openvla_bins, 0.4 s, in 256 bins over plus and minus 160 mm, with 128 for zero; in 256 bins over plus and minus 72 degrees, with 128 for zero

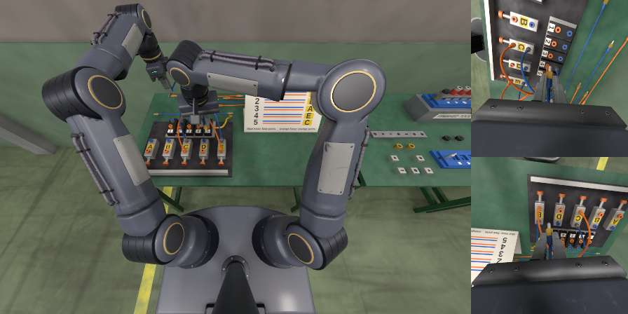R -109 -121 548, -2 35 94, -98 16 -9, 10. L -271 -277 639, 7 49 87, -18 -85 49, 10. Base. Head 0 60. Camera 715, 0 -50 -87

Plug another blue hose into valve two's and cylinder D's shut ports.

91 120 191 151 133 142 1 99 123 187 134 150 108 0 128 128 128 128 128
